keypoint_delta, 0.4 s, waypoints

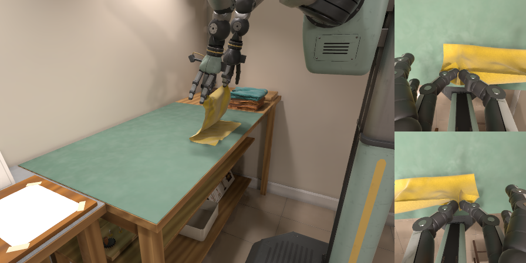R 127 188 1075, -18 98 10, 48 0 87, 0, tips 0 -12 147, 23 77 145, 0 5 149, -23 78 145. L 33 201 914, -18 98 11, 49 0 87, 0, tips 0 6 145, 23 -78 145, 0 -8 149, -23 -77 145. Base. Camera 1207, 0 36 93, 100 1 0

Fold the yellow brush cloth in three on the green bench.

R504494499500500502500499502t500514494i500500500m500481490r500500500 L502495498500501498500501498t500491496i500500500m500520490r500500500 B500500500
